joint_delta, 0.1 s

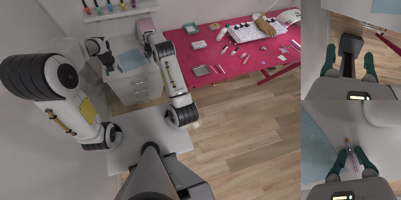R joints -4 64 -6 57 7 50 -2, 637 -172 16, 16 0 -99, 0 -100 0, 18. L joints -11 15 1 110 0 54 12, 433 99 151, 0 0 -100, 0 -100 0, 72. Torso joints 559. Camera -3 -15 675, 35 -10 -93, -26 -96 0

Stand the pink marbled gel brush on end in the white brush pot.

R499496499507500492501494
